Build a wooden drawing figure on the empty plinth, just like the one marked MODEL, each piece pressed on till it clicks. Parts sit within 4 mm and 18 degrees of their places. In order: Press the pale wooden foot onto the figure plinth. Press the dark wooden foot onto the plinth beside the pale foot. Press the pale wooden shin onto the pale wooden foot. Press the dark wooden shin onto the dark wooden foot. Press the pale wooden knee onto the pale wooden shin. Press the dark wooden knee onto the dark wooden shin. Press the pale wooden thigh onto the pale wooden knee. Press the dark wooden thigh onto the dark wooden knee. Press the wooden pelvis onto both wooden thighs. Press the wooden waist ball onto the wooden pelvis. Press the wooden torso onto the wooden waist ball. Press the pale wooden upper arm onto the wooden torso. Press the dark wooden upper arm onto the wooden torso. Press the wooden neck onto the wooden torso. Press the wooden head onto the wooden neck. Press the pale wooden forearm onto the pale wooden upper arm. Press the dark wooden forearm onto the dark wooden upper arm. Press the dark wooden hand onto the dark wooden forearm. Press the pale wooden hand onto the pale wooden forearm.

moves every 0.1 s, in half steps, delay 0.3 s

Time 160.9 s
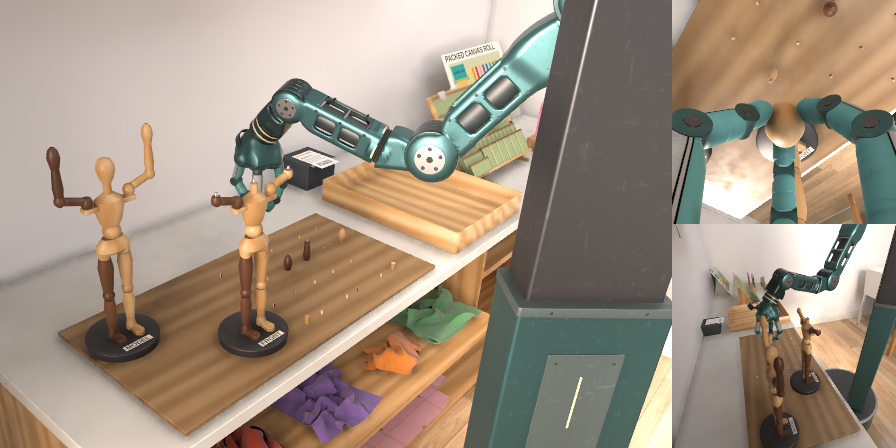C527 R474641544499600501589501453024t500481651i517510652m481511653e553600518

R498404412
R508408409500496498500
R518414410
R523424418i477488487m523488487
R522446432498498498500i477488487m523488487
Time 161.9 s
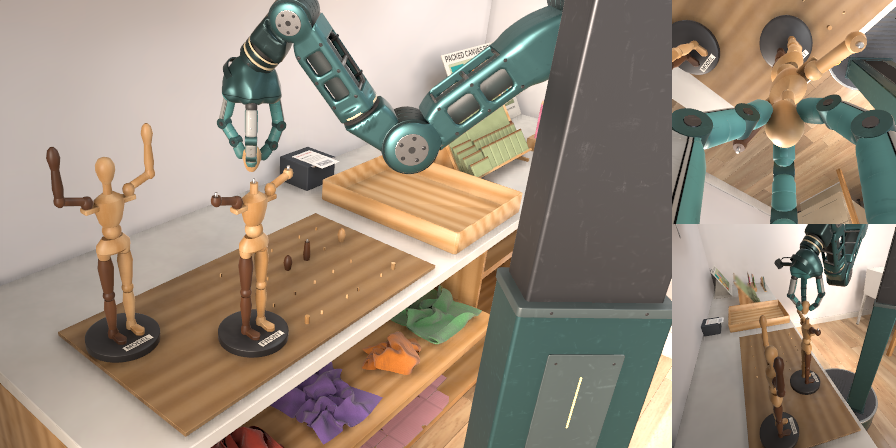C527 R476600504500600500591500458024t500481651i517510652m481511652e539589501

Ri477489487m524488486
Ri476489487m524488487
R500502500500500498500i476489487m524488487
R500506500497500494500i476489487m524488486
R500508502493500489500i476489487m524488486
R500510504i476489487m524488486
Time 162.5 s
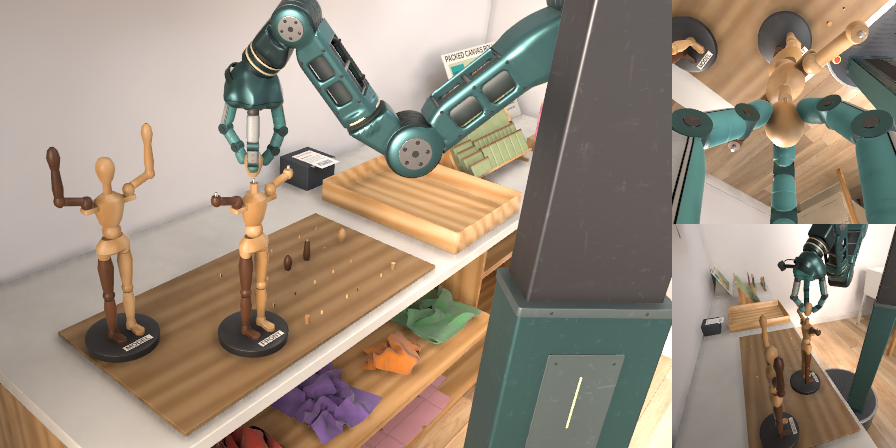C527 R477602503500600500591500458024t500481651i517510652m481511652e540591500

R498510502i476489487m524488486
R500512500i476489487m524488486
R502512498i476489487m524488486
R502512498i476489487m524489486
R500512500i476489487m524489487
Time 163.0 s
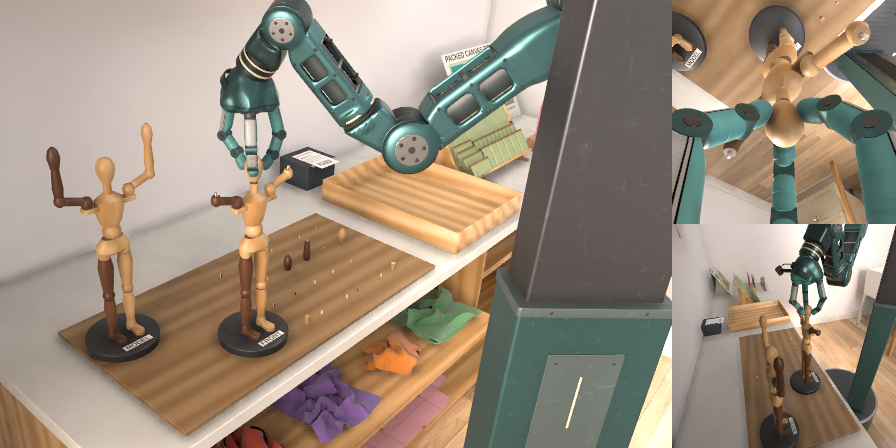C527 R477605504505600497591494458024t500481651i517510652m481511652e539590501

R500512500i476489487m524489487
Ri476490487m523489487
Ri476490487m524489487
Ri476490487m524489487
Rt500511495i482492491m518492491
R500506500t500504499i493497498m507497498
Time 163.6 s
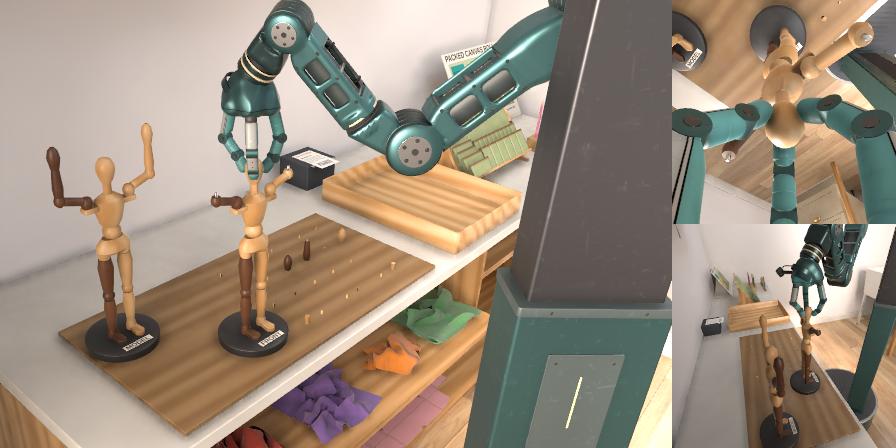C527 R477606503505600497591494458023t500481651i517510652m482511652e540590501

R500500500t500499500i501500500m499500500
Rt500499500
Rt500498499i501501499m499501499
Rt500498500i502501500m499501500
R502496500t500495500i505503500m496502500
R502474500t500494501i505503500m496502500
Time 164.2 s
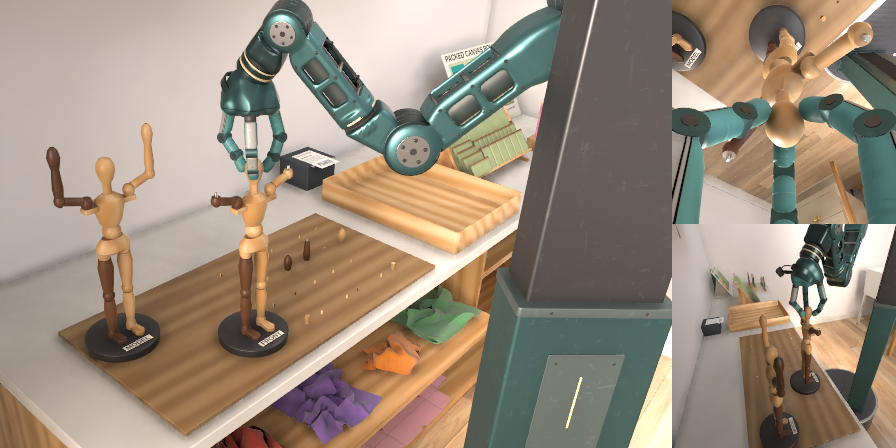C527 R477606503505600497591494458028t500479652i519511653m480512653e539590501

R498454502
R490448505i501501500
R485458511500500500500t500502500i497498500m502499500
R470480525500500502500t500504500i495497500m504498500
R457506540498500504500
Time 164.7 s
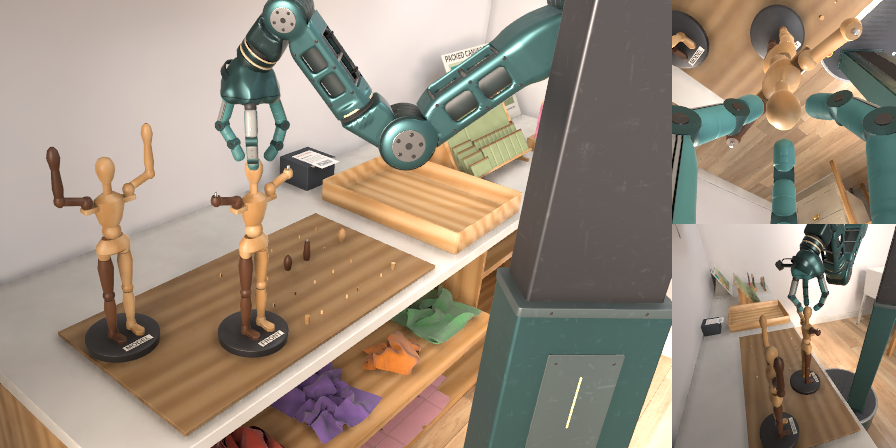C527 R477599503505600497591494458039t500473652i524514653m476514652e537588501

R451540556499500508500t500501500i498499499
R452566570499500510500t500506498i491495496m509495497
R466590575499500510500t500501500i498499499m502499499
R482600576499500512500t500506498i492495497m508496497
R502610572499500514500t500498501i504502502m497502501
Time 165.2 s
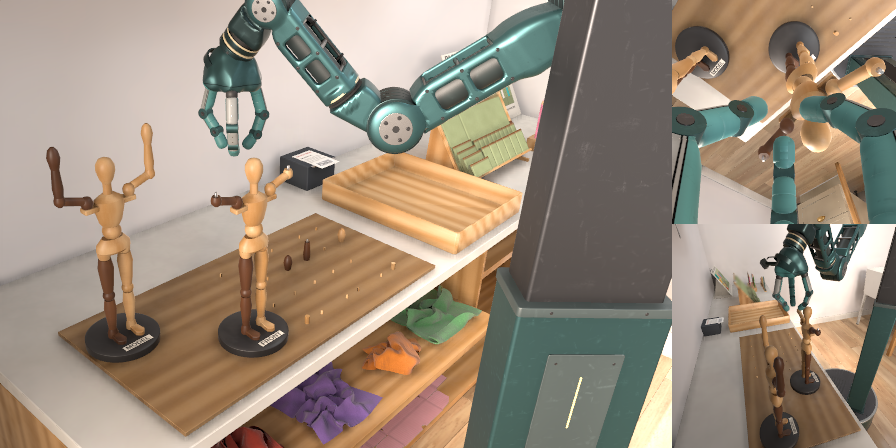C527 R467601513502600496591497458030t500477652i519511652m479512652e533583506

R514614567499500514500m497502502
R521620556499500514500
R522622548499500514500t500499501
R521626538501502512500
R519626530501502512500
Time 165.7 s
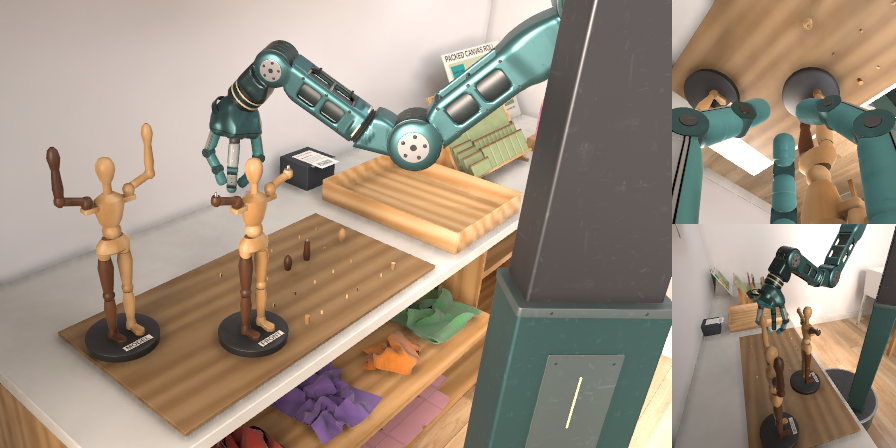C527 R465631533491599495591506458027t500478652i518511652m481511652e547597516

R514620519499500510500
R511610511499500508500
R506588505501500506500
R504564502501500506500
R502534502
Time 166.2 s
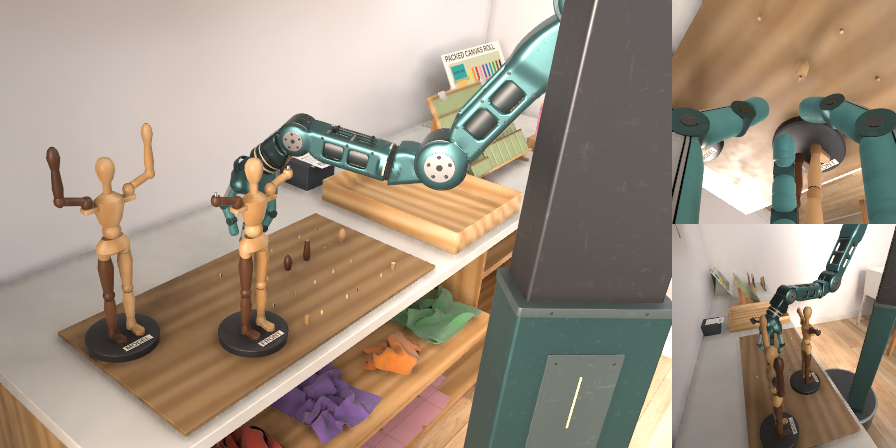C527 R469660540483598494590513458028t500478653i519511652m481511653e557603517

R502512500
hold
hold
R500530500
R500558500
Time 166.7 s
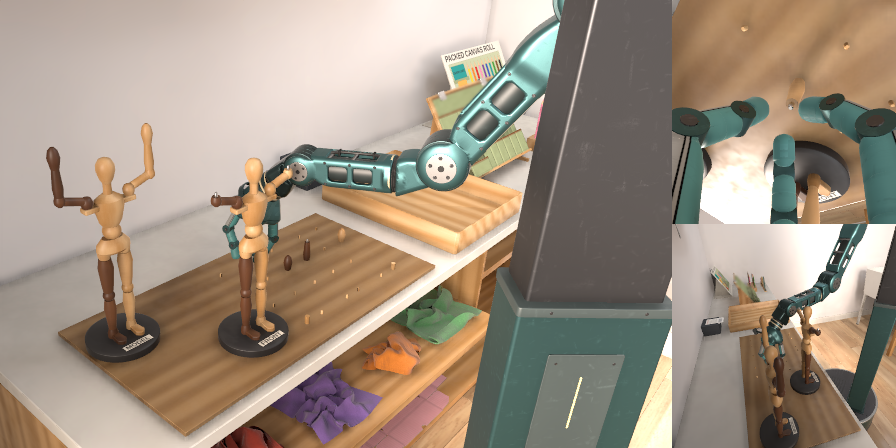C527 R469671541480598494589516457028t500478653i519511652m481511653e558604518

R500564500
R498550500t500503500i498499500m503499500
R500532500t500505500i496498500m504497500
R500514500t500505500m505497500
Rt500505500i496498500m505497500
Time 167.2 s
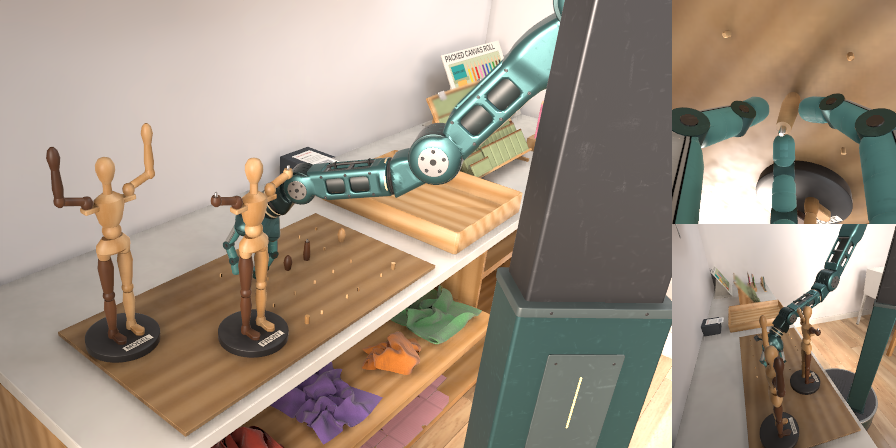C527 R469682541480598494589516458028t500478653i519511652m481511653e555601519

Rt500505500i496498500m505497500
Rt500505500i496498500m505497500
Rt500505500i498499500m503498500
Rt500504498i495497497m506497497
R502498500t500509494i487492492m514492491
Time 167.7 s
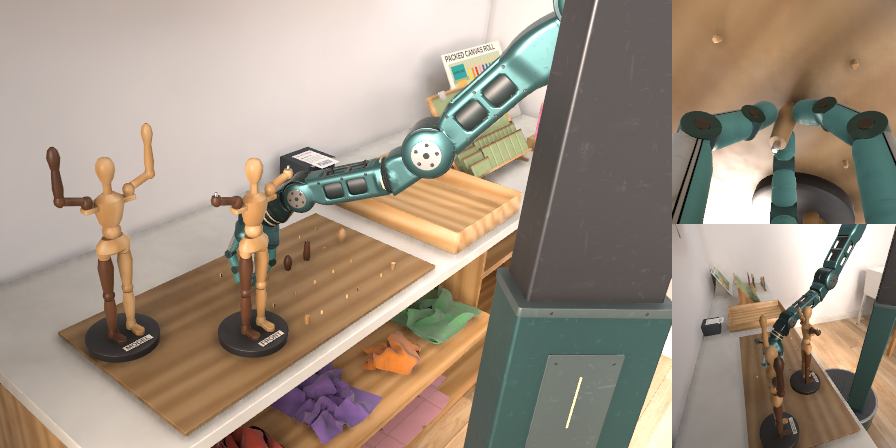C527 R469685541480598494589516458014t500486653i514508653m487508653e552599520

R502482500t500515490i479488486m521488485
R502458502t500516491i479488486m522488485
R510434505502502500500
R525418510502504502500
R539404515505506508500
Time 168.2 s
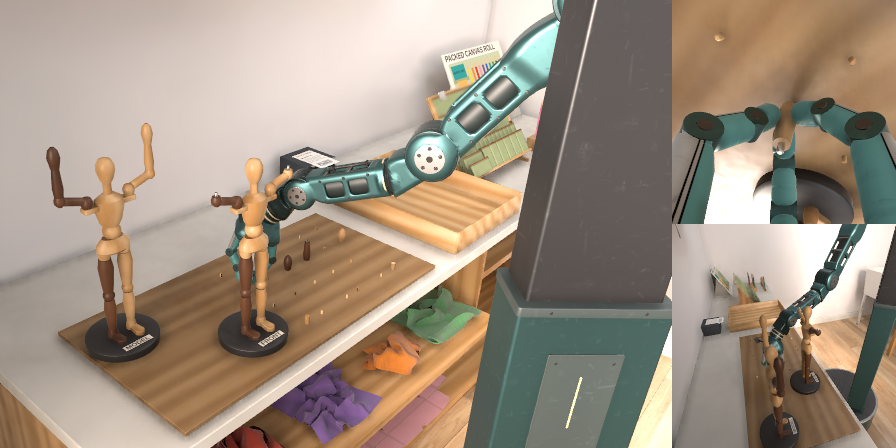C527 R469682541480598494589516457010t500488651i513508652m489506652e553600519

R550396518505506512500
R556394517507508515500
R559392513508508517500
R557388505505508514500
R552386497505508506500
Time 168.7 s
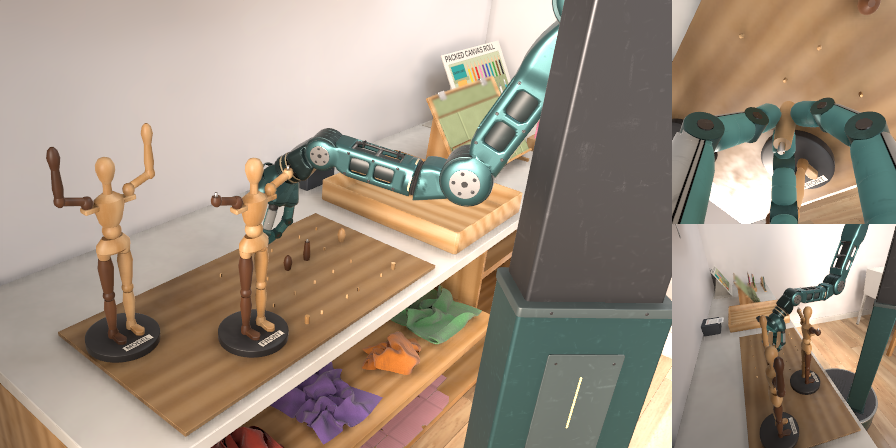C527 R479655545471596500585525454010t500488651i513508652m489506652e573611515

R541384484499508494500
R529386469494508482500
R514386455492506475500
R503392440489506471500
R494402428492504473500
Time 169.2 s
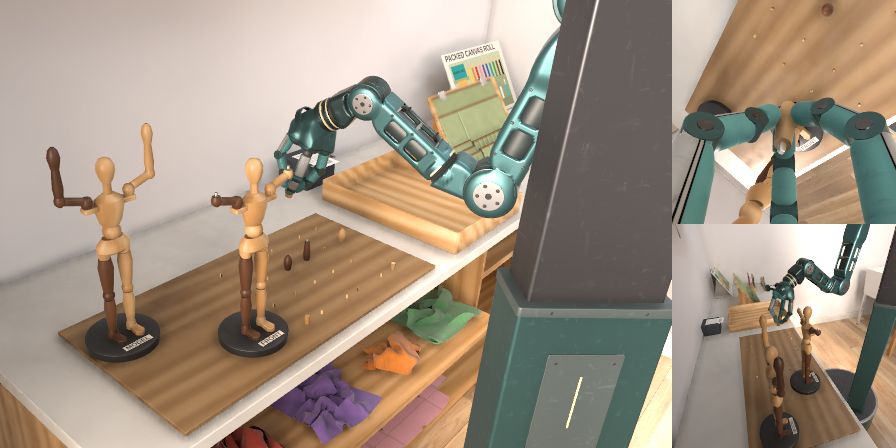C527 R492628543468595505581530449010t500488651i513508652m489506652e579613513

R487416425494504478500
R486438431497504486500
R485462443497502492500
R491488463
R494510480500500496500i479488486m521489486
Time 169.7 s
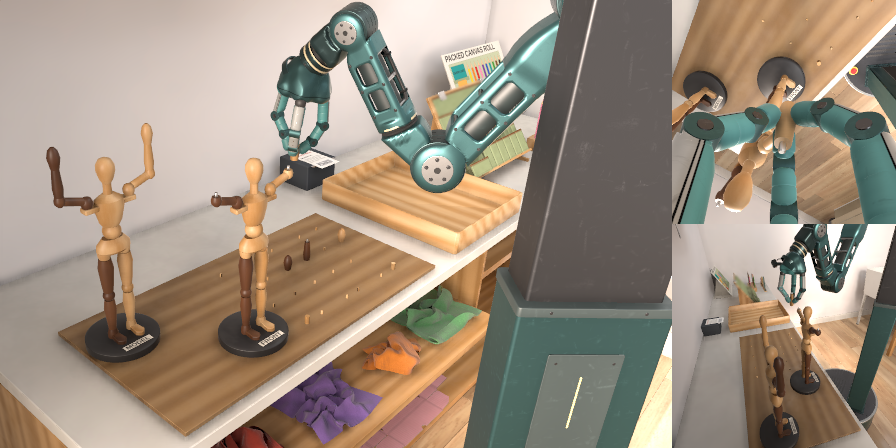C527 R492603527488599500582510444010t500488651i513508652m489506652e555602512

R497514492m521489486
R498506498500500500500m521489486
Rm521489486
R500500500m521490486
Rt500514492m521490486
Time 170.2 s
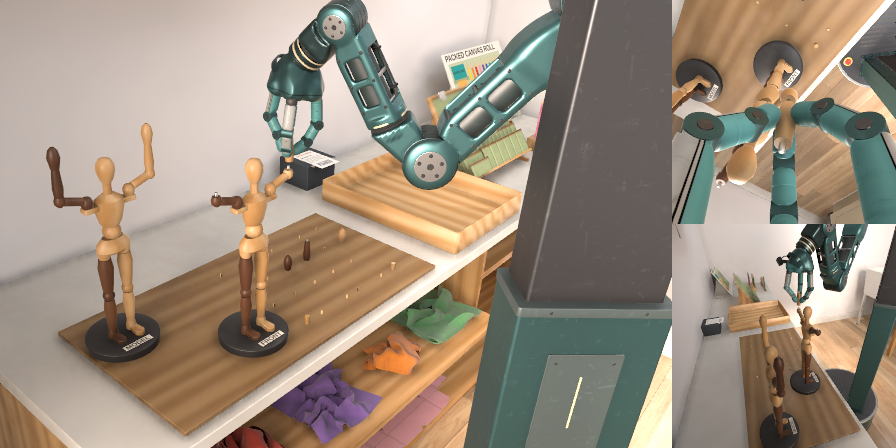C527 R490602519491600499582507443010t500488651i513507652m489506652e549599508

R502504500498500502500m521490486
R502508500496500502500m521490486
R502508500m521490486
R500506500m521490486
R500506498m521490486
R500506496m521490486
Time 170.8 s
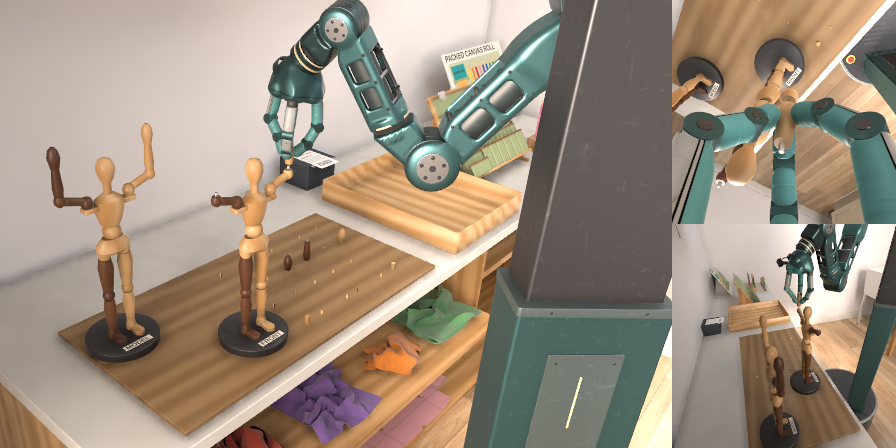C527 R490604519490599497582507443010t500488651i513507652m489506652e551600508

R500506496m521490486
R500504498m521490486
R500502500m521490486
Rm521490486
Rm521490486
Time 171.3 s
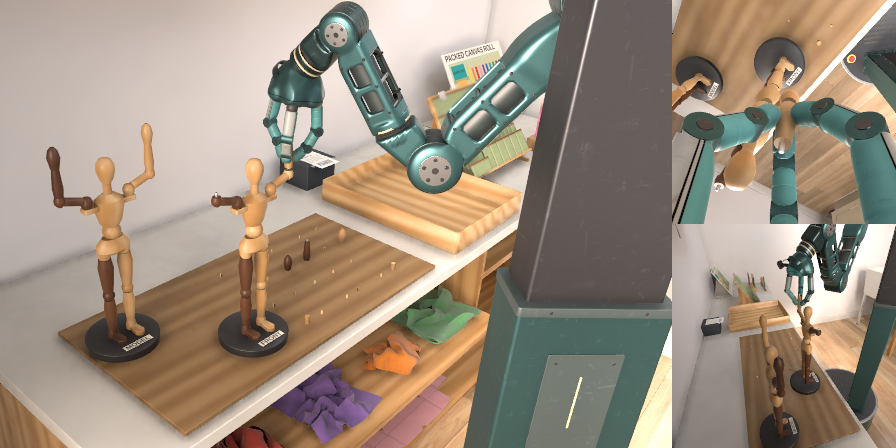C527 R490605519490599498582507443010t500488651i513507652m489506652e552601508

Rm521490486
Rm521490486
R500504500m521490486
R500508502m521490486
R500510502m521490486
R500508500m521490486
R500508500i479488487m521490487
Rm521491487
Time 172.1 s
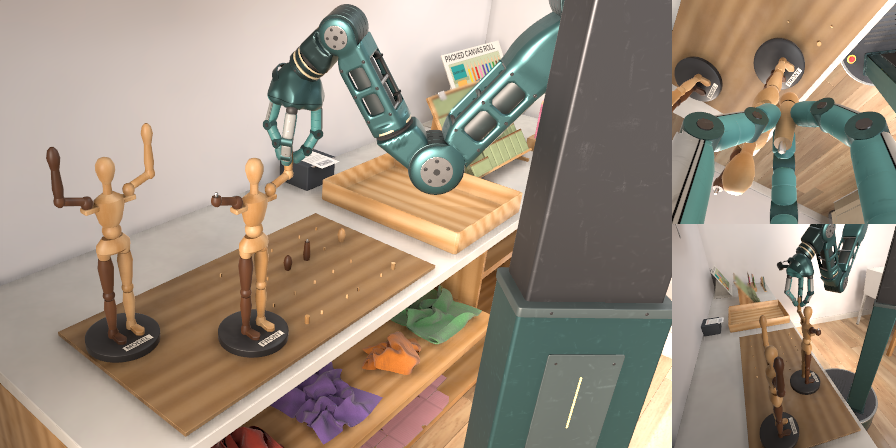C527 R490606519490599498582507443010t500488651i513507652m489506652e552601508

Rm521491487
Rm521491487
Rt500512494i482490489m518492489
R500502498t500505498i492495496m508496496
R500496498t500499500i500500501m499500500
Rt500499500i501500500
Rt500499500i501501500m499501500
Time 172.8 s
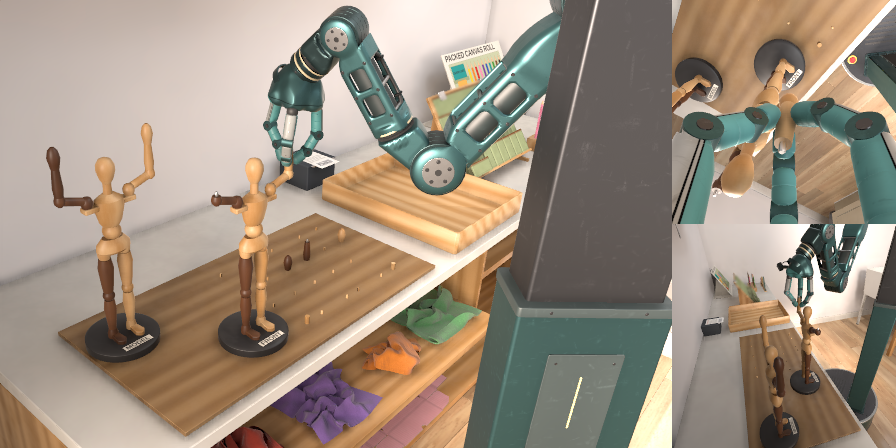C527 R490606519489599498582507443010t500488652i513508652m489506652e553601508

Rt500498499i502501499m499501499
R500498500t500495499i504502499m496502499
R500480500t500493500i505503500m494503500
R500460500t500495501i503502501
R500450500t500497501
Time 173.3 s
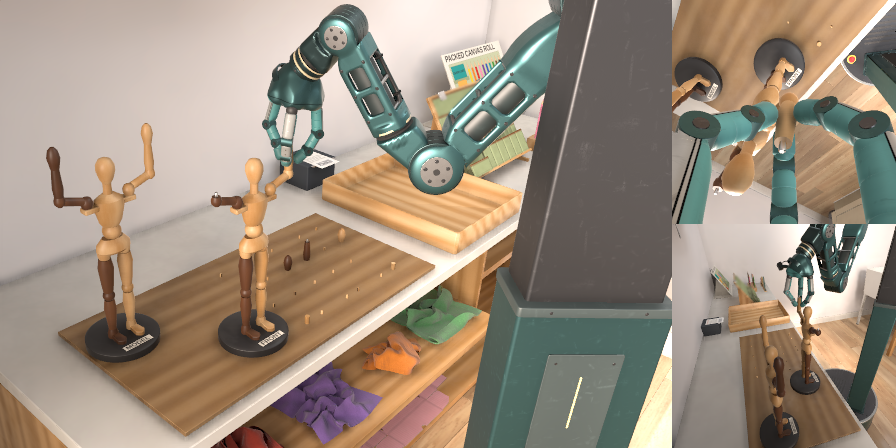C527 R490606519490599498582507443017t500484651i516509652m487508652e552601508

R498454502
R489468511
R478486524
R463502541500502500500
R447512561500504500500
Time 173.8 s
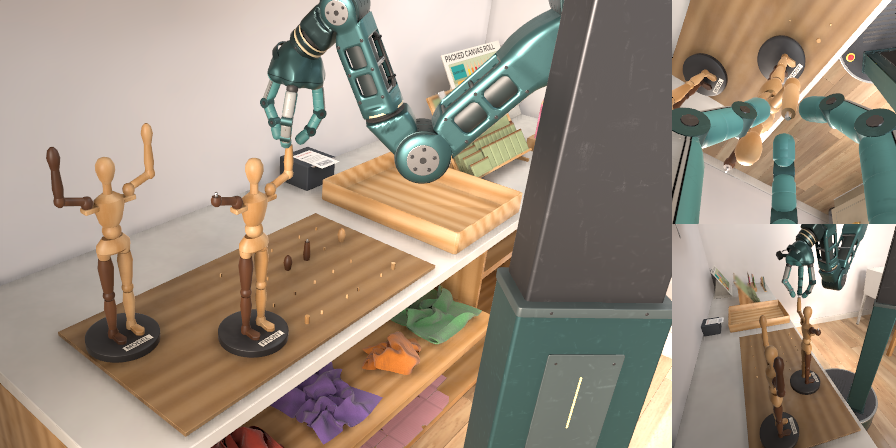C527 R490596519489599498582507443027t500479652i519511653m482511652e546596508

R438524578500504498500
R436534590502504498500
R442546597502506500500
R455556600502506500500
R478564596502506500500
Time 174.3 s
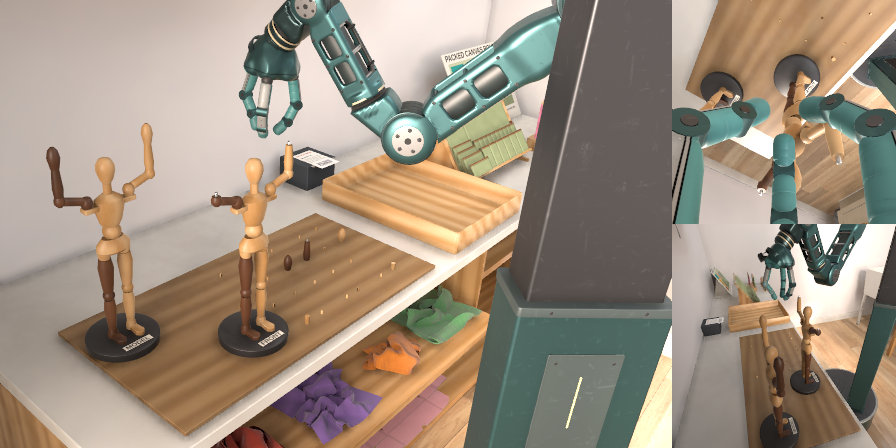C527 R476600537492600498580505441027t500479652i519511653m481511652e540590518

R502570588502506502500
R527578580502506500500
R548586570502506498500
R561590559502506498500
R566592548502506498500
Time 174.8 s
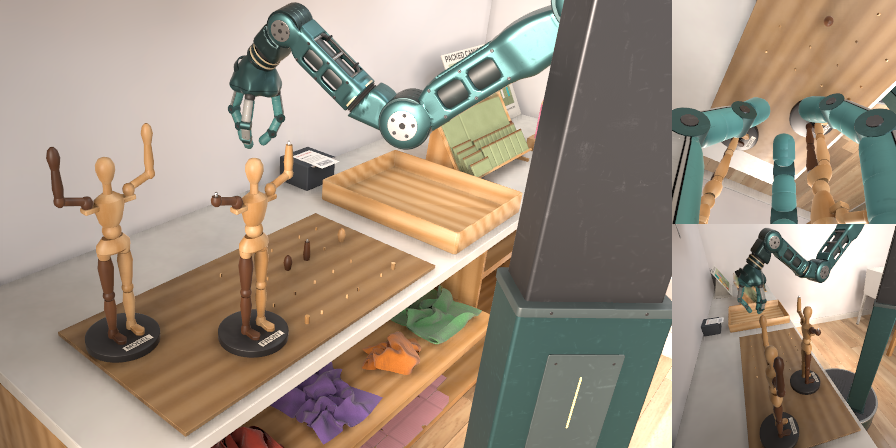C527 R472617561494600499577504437027t500479652i519511653m481511652e544590528

R568594538502506496500
R567600532500506496500
R560604525500506496500
R554610519500504496500
R539606513502504496500
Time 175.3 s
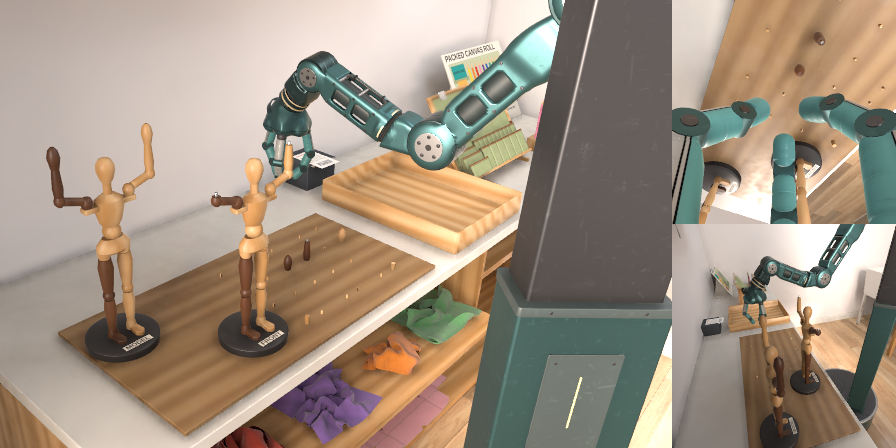C527 R489642573497600500574502432027t500479652i519511653m481511652e559601529

R527600508
R514582505502502500500
R508562503500502500500
R504534502
R502512500
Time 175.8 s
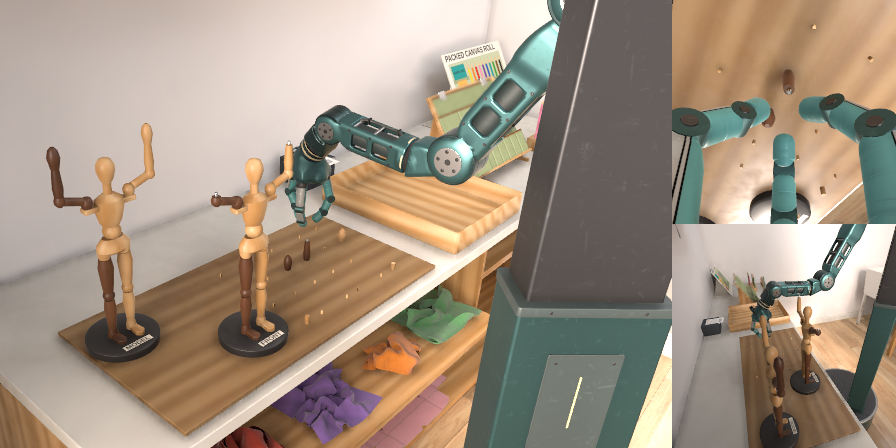C527 R498667576500600500572500430027t500479652i519511653m481511652e566605528

hold
hold
R500524498
R498550498
R498556498
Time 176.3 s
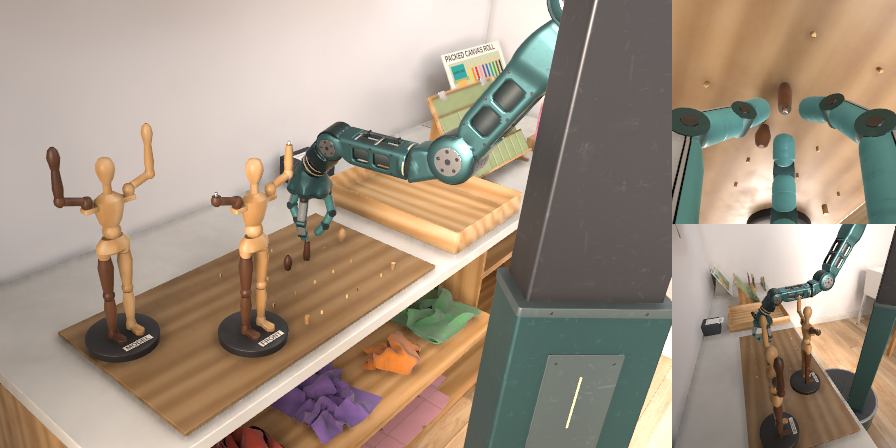C527 R499673577500600500571500430027t500479652i519511653m481511652e566605528

R498544500t500502500i497498500m502499500
R500528500t500504500i495497500m504498500
R500512500t500504500
Rt500504500i495497500m504498500
Rt500504500i495497500m504498500
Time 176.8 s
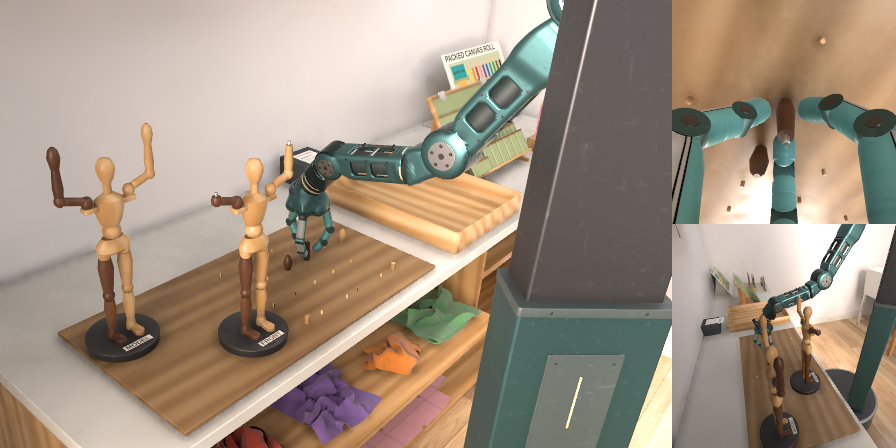C527 R499684576500600499571500430025t500480652i518510653m482510652e563603530

Rt500504500i495497500m504498500
Rt500504500i499499499m504497500
Rt500501500i497498498m502499499
R500498500t500506497i489493494m510495495
R500480500t500511494i482490490m516491490
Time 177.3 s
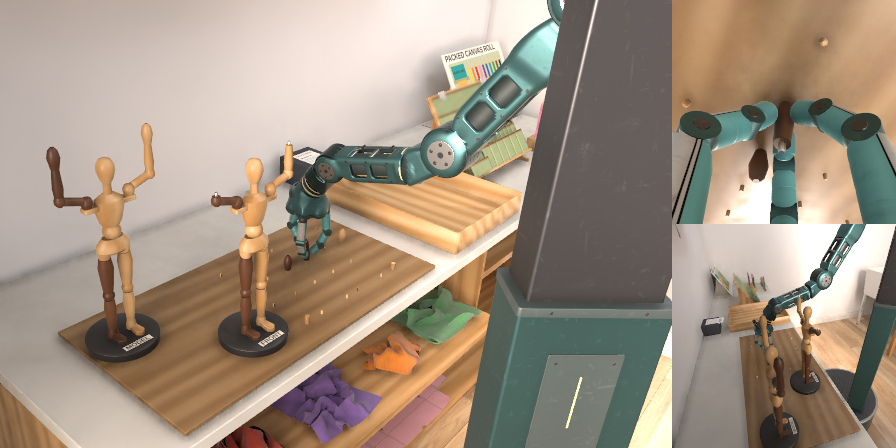C527 R499685576500600500571500430013t500485652i513507654m487508653e563603530

R498458498i483490490
R489432493t500511494
R479416484
R461404471t500512494i482490489m517490490
R444402459t500514493i480488487m519489488
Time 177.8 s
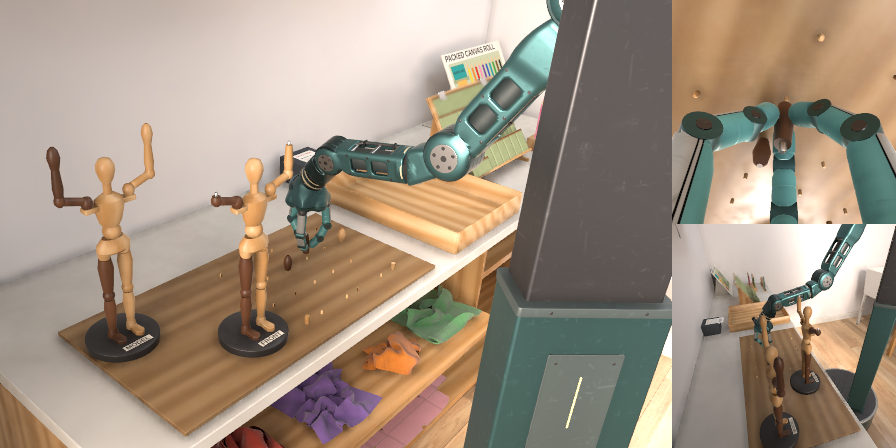C527 R498677576499600500571500430010t500487652i511507653m488507652e565605528

R433408448t500515491i478487485m521488486
R429416440
R426422434t500510494i484491490m514492491
R428424430t500510495i484491491
R431428424
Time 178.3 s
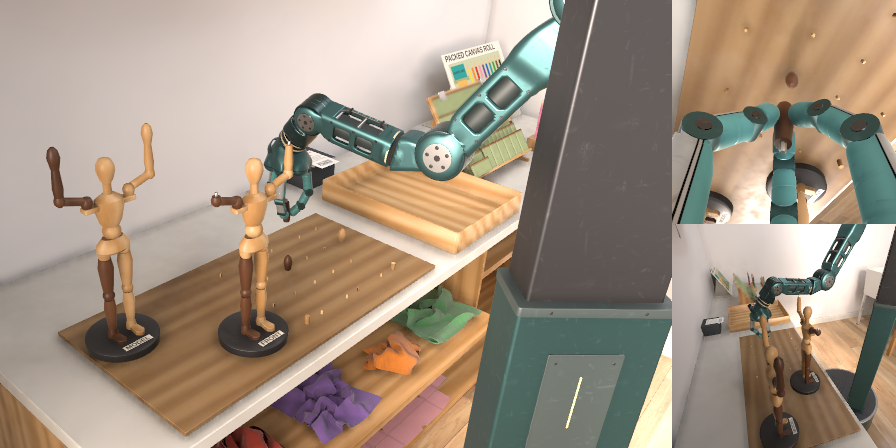C527 R484652564499600500571500430010t500487651i511506652m488507652e556601525

R435430419500500500500
R440432413
R448432410
R458428405
R467428402
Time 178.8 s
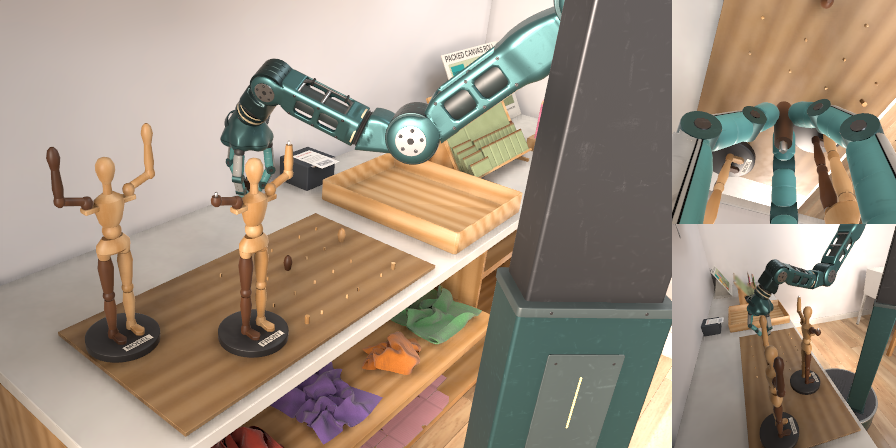C527 R467635546499600500571501430010t500487652i511507653m488507652e544593520

R479428399
R491430398
R501430396
R507432395
R513440398t500512494i482489489m516491490
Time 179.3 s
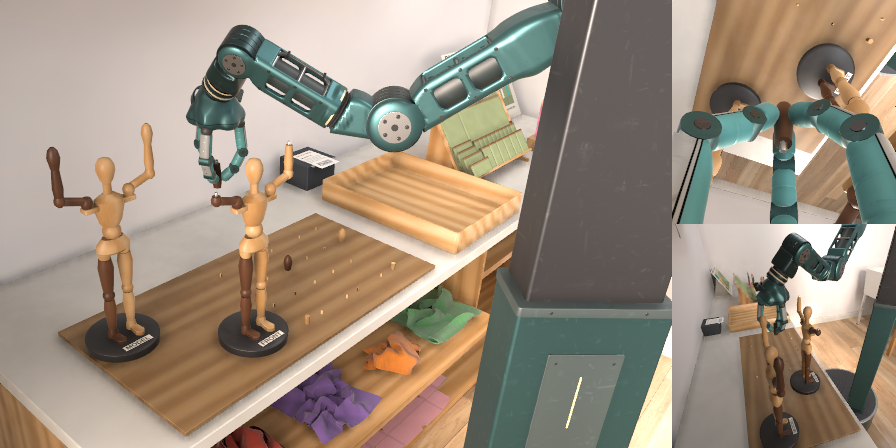C527 R458616520499600500571501430010t500487652i511507653m488507652e533583508

R518450406t500514492i480488487m518490488
R521466422t500512494i483490489m516491490
R519484440t500511495i485491491m514492492
R513506463i485491491
R507518483i485491491
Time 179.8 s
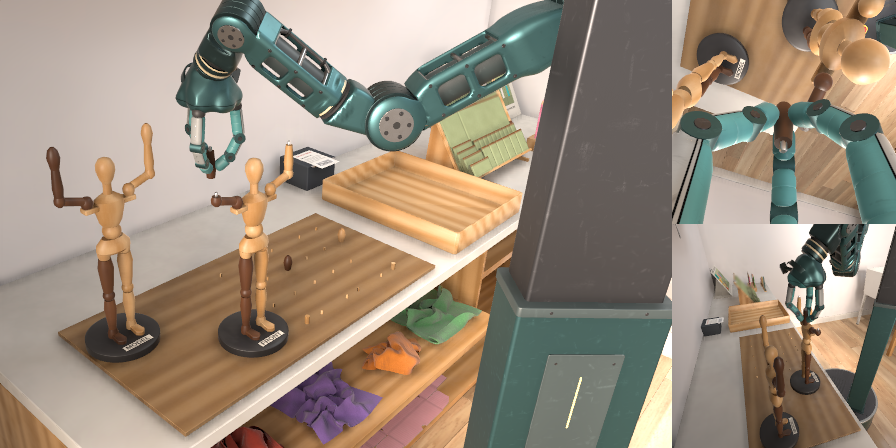C527 R461601494499600500571501430010t500487651i511506653m488507652e530577493

R502516496i485491491
hold
R500502500
hold
hold
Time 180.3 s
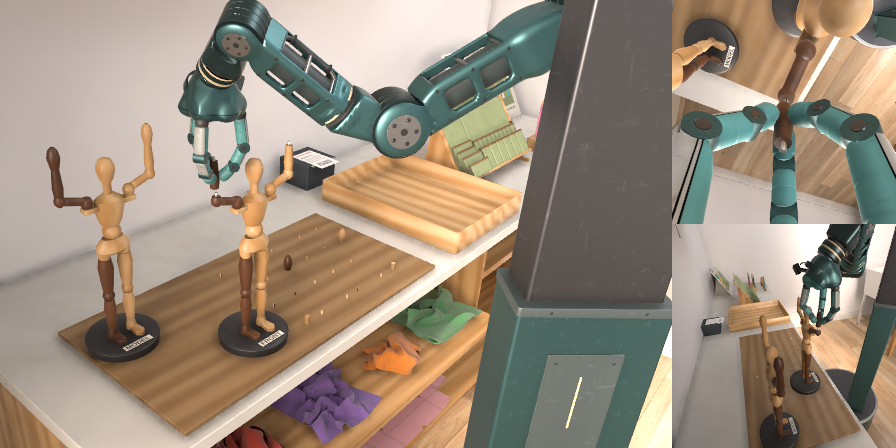C527 R463602487499600500571500430010t500486652i511506653m488507652e532578488

R504504500502500500500
R506510501
R504510500502500500500
R500506498
R500506496
R500506496
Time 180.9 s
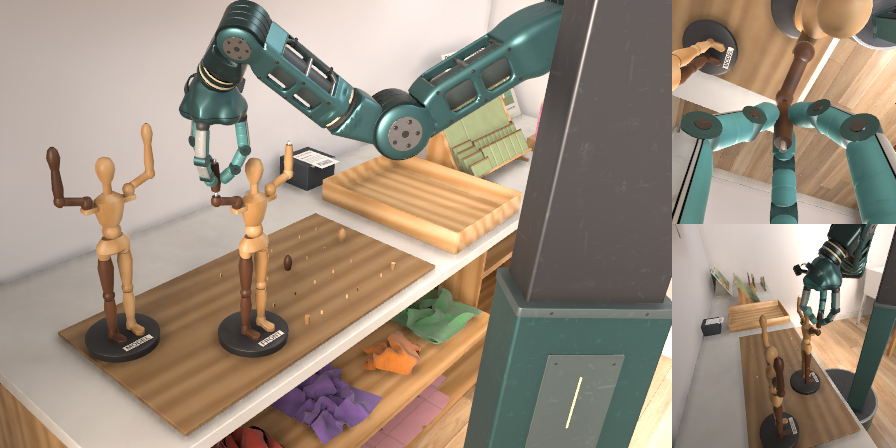C527 R464603487500600501571501430010t500486652i511506653m488507652e532579488

R500506498
hold
R500502500
hold
hold
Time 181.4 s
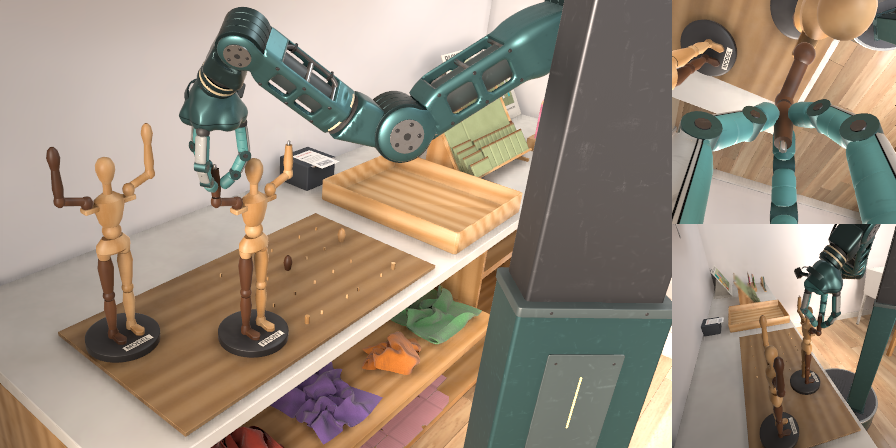C527 R464605486500600501571501430010t500486652i511506653m488507652e533580487

hold
R500502500t500511494i485490491
R500504500i485490491
Ri485490491
Ri485490491
Ri485490491
Ri485490491
Ri485490491
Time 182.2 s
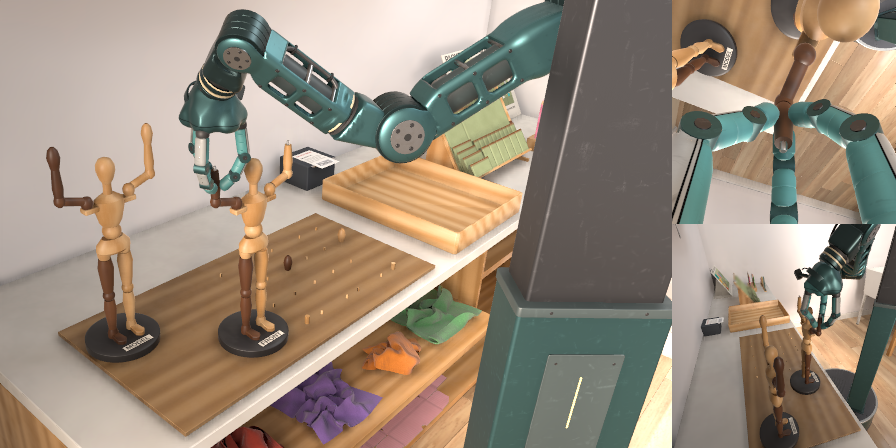C527 R464606486500600501571501430010t500487652i511506653m488507652e533580487

R502492500i485490491
R502484500t500512494i484489490m515491491
R500480500t500511495i485490491m513491492
R498484500i485490491m513491492
Ri485490491m513491492
R500502500t500511494i485490491m513491492
Ri485490491m513491492
Ri485490491m513491492
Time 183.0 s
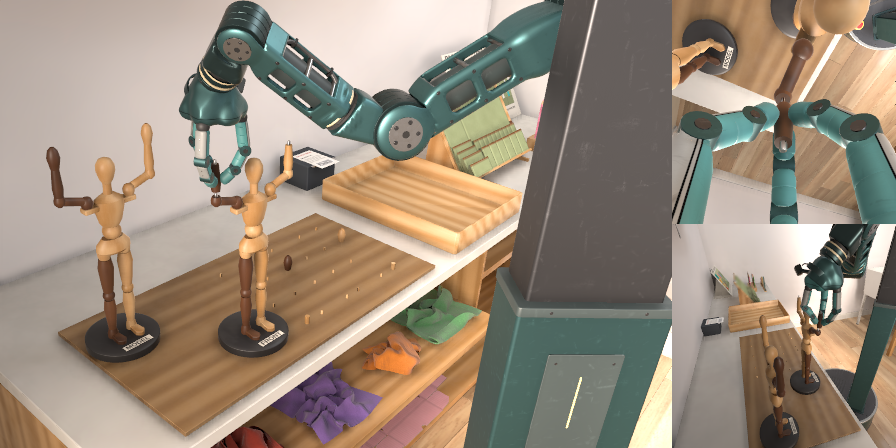C527 R464603486500600501571501430010t500486652i511506653m488507652e532578487

Ri485489490m513491492
Ri485489490m513491492
Ri485489491m513491492
R502500504508500497500i486489491m513491492
R503502506514500497500i486489491m513491492
R500502504510500497500i485489490m513491492
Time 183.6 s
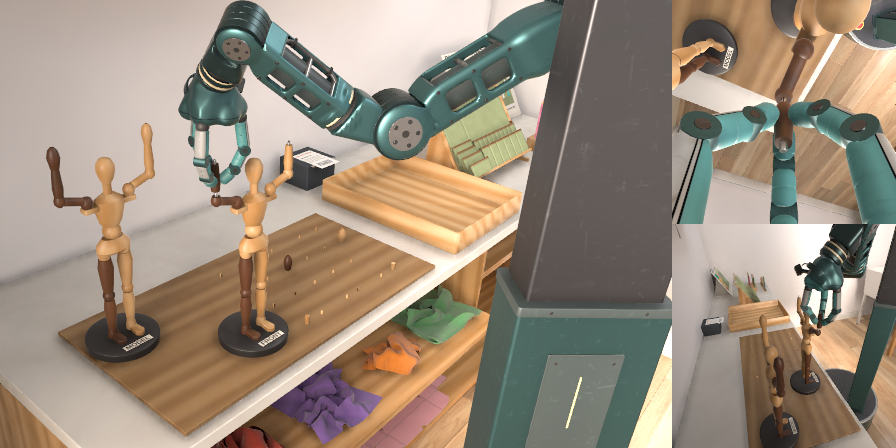C527 R464603486500600501571501430010t500487652i511506653m488507652e532578487

R500504504i485489490m513491492
R500504504i486489490m513491492
R500506500i486489490m513491492
R500506498i486489491m513491492
R500506496i486489491m513491492
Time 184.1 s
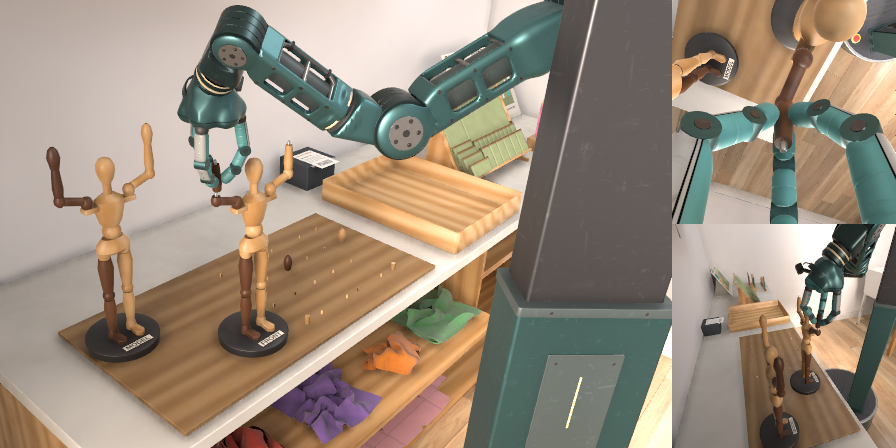C527 R464604488502600508571504430010t500487652i511506653m488507652e532578486

R500508498i486489491m513491492
R500508500t500513493i484488489m515490490
Rt500515492i482487487m517489489
R502506502t500516491i480486485m519488487
Ri480486486m519488488
